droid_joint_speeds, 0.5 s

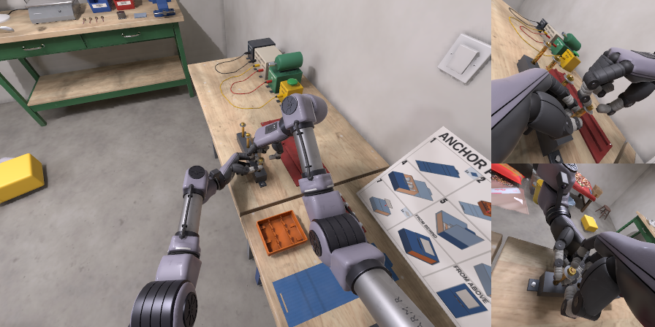R joints 55 4 65 39 -103 -58, 661 -204 896, 0 1 -100, 35 94 1, 16, tips 15 26 109, 23 70 110, 5 43 74, -11 40 66, -27 38 59. L joints 50 -20 38 69 -51 -1, 659 -188 871, -24 -96 -16, -97 24 0, 4, tips 15 -39 124, 21 -57 126, 5 -58 126, -12 -43 55, -28 -40 51. Torso joints 348. Base. Head -16 52. Camera 233 -20 1455, 60 -17 -78, -27 -96 0

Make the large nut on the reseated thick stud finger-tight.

[-0.03, 0.06, 0.05, 0.06, -0.03, -0.01, 0.96, 0.000, 0.000, 0.000, -0.001, -0.008, -0.002, 0.000, 0.000, 0.000, 0.000, 0.000, 0.000, 0.000, 0.000, 0.000, -0.01, -0.01, 0.01, -0.01, 0.00, 0.01, 1.00, 0.000, 0.000, 0.000, 0.000, 0.000, 0.000, 0.000, 0.000, 0.000, 0.000, 0.000, 0.000, 0.000, 0.000, 0.000, 0.000, 0.000, 0.000, 0.002, 0.00, 0.00]
